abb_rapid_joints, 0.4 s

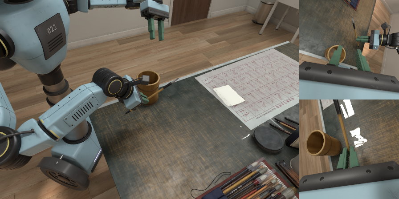R joints 66 40 -67 109 -112 62 -152, 500 -67 923, 37 53 -76, 63 -75 -21, 6. L joints 78 45 -53 105 94 -78 29, 487 120 1087, 29 -61 -74, -55 -74 39, 38. Torso joints 229. Camera 653 -538 1449, -19 66 -73, 95 30 3
T_ROB_R: MoveAbsJ [65.5,40.0,-66.9,108.6,-111.7,62.2,-151.6], vmax, fine, tool0;
T_ROB_R: g_MoveTo 5.9;
T_ROB_L: MoveAbsJ [78.3,44.8,-53.1,105.4,93.9,-77.7,29.5], vmax, fine, tool0;
T_ROB_L: g_MoveTo 37.6;
Set_torso [228.6];

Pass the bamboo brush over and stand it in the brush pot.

T_ROB_R: MoveAbsJ [62.2,39.2,-63.2,113.5,-116.6,50.2,-152.0], vmax, fine, tool0;
T_ROB_R: g_MoveTo 0.1;
T_ROB_L: MoveAbsJ [70.5,44.7,-47.6,104.5,98.0,-66.9,13.9], vmax, fine, tool0;
